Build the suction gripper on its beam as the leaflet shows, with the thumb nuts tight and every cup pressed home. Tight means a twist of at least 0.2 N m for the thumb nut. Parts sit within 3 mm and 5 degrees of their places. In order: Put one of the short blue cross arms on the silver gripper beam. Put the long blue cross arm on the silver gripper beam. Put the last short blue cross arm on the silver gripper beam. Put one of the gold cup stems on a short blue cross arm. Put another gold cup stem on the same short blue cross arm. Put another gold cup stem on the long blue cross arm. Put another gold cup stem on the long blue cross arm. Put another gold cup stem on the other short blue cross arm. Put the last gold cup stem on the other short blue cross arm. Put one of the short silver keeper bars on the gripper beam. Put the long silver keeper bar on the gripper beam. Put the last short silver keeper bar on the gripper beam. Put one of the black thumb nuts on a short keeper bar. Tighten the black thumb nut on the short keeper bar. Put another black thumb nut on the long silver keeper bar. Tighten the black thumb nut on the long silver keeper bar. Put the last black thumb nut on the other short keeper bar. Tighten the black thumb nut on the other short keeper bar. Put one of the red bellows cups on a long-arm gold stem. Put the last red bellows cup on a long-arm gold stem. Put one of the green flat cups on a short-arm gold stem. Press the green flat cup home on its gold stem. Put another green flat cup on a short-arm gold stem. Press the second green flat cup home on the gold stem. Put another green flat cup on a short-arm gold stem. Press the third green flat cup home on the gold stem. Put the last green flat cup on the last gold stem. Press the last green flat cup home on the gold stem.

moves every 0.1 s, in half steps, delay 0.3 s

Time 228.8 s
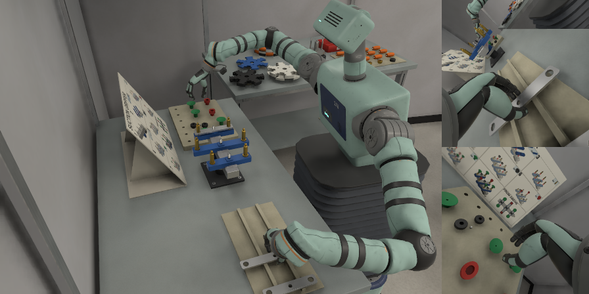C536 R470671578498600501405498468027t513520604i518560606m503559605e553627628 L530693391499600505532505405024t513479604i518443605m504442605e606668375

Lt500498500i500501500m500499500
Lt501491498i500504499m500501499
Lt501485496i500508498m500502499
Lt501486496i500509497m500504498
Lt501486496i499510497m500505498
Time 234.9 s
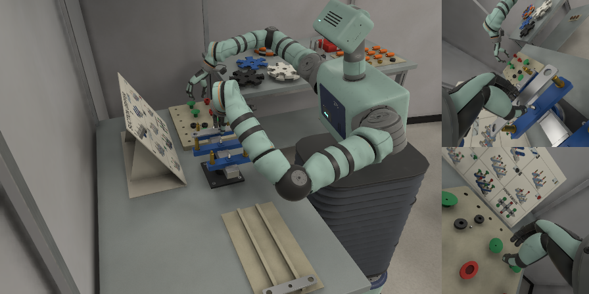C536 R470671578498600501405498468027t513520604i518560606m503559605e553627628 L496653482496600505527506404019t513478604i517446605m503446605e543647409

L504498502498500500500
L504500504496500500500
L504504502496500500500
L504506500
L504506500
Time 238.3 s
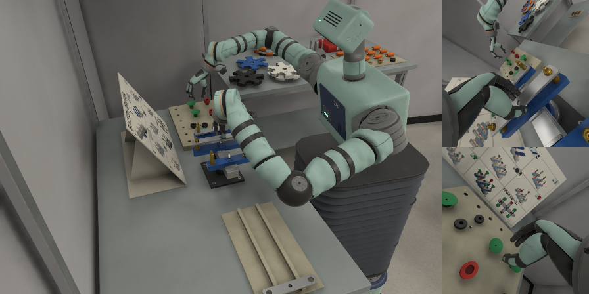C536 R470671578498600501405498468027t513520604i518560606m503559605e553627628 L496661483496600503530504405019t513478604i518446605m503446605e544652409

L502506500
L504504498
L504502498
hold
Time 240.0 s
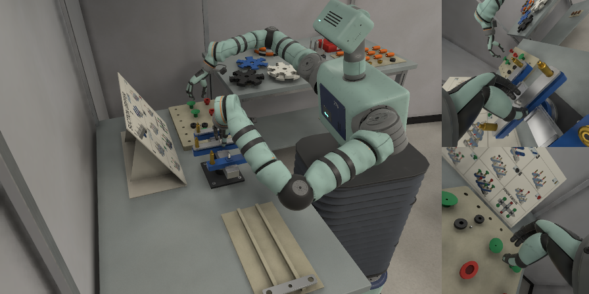C536 R470671578498600501405498468027t513520604i518560606m503559605e553627628 L496664483496600504530505405031t512483605i518439605m503439605e545654409

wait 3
L504490498
L504482498
L502470500
L502456500
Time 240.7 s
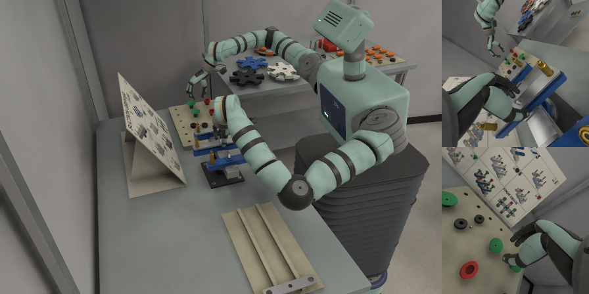C536 R470671578498600501405498468027t513520604i518560606m503559605e553627628 L496664483496600504530505405036t512485604i518437605m503437605e545654409

L504442500
L504434496
L508432488e494460502
L513438474e502464490
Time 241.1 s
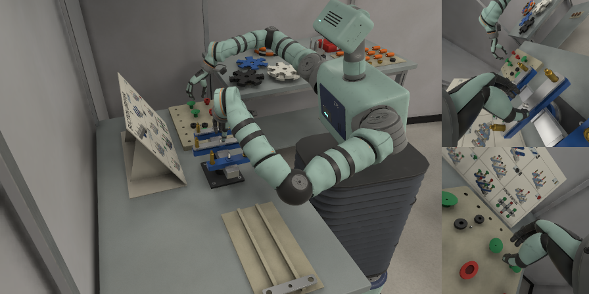C536 R470671578498600501405498468027t513520604i518560606m503559605e553627628 L496655483496600504529505405036t512485604i518437605m503437605e544647409

L525460443500498498500e519480463
L534486417
L538498405
L537502401500500498500
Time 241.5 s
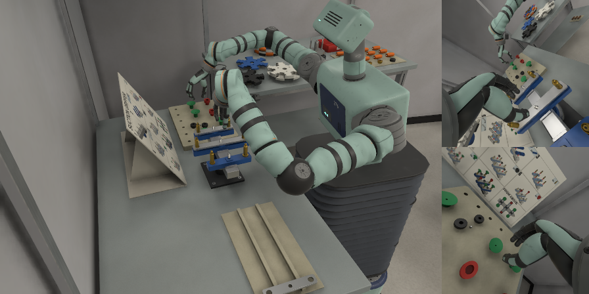C536 R470671578498600501405498468027t513520604i518560606m503559605e553627628 L498644479496600504530505405036t512485604i518437605m503437605e543640408

L537506403
L538508407
L538510407500500496500e561512450
L536510407
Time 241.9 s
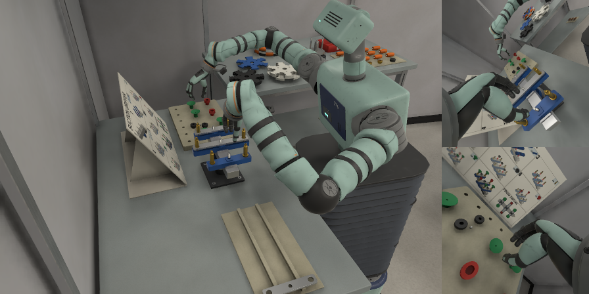C536 R470671578498600501405498468027t513520604i518560606m503559605e553627628 L506644455497600504531505405036t512485604i518437605m503437605e558641390

L534516411
L534522415
L534528419
L532532421
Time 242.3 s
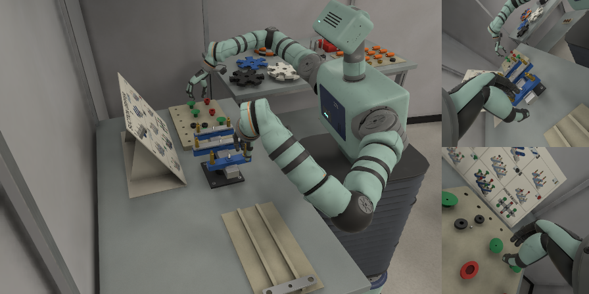C536 R470671578498600501405498468027t513520604i518560606m503559605e553627628 L514647436498600505531505405036t512485604i518437605m503437605e573643379

L530534423e556518483
L528536423e550518487
L528536421e550514489
L528538421e548512491
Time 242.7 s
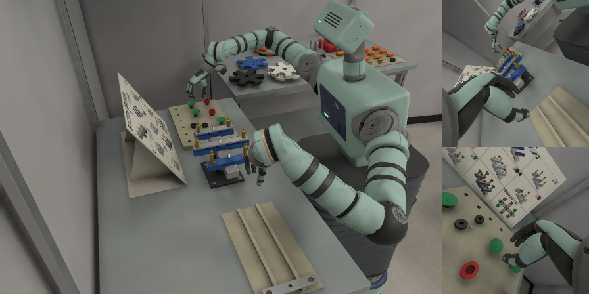C536 R470671578497600501405498468027t513520604i518560606m503559605e553627628 L520654418498600505531505405036t512485604i518437605m503437605e587646373

L528536423e544510493
L530538425e538512493
L530538427e534512495
L528536425e530510497
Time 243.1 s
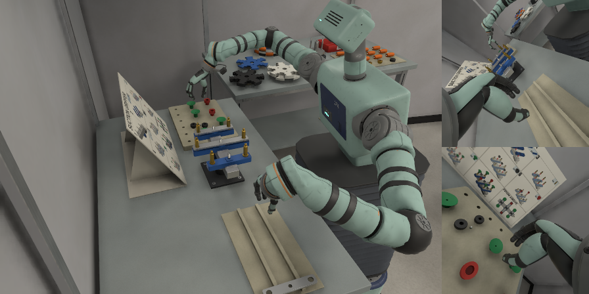C536 R470671578497600501405498468027t513520604i518560606m503559605e553627628 L525661403498600505531505405036t512485604i518437605m503437605e596648371

L528534423e524508499
L528538423e518510502
L528538427e512510502
L526538437
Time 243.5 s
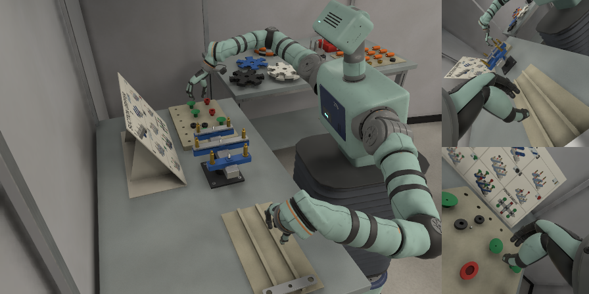C536 R470671577498600501405498468027t513520604i518560606m503559605e553628628 L531669387498600505531505405036t512485604i518437605m503437605e604650370

L519540455
L511540474
L508534488
L506528496
